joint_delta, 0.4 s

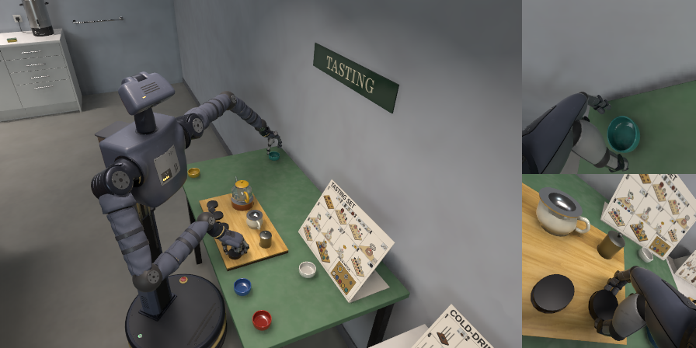R joints 34 23 -82 114 6 -74 58, 368 39 41, 0 0 -100, 86 50 0, 48, tips 16 15 124, 24 78 125, 6 79 125, -10 43 56, -22 42 51. L joints 22 92 -90 53 119 -8 33, 207 859 68, 0 0 -100, -32 -95 0, 87, tips 15 4 124, 24 -97 126, 6 -98 125, -10 -40 66, -21 -39 59. Torso joints 781. Base. Camera 919 -912 1186, -34 75 -56, 91 41 0

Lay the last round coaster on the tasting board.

R497499499494496506501485t500514498i499493499m500492498r500500500l501500500 Lt500500500i500500500m500500500r500500500l500500500 B500500500
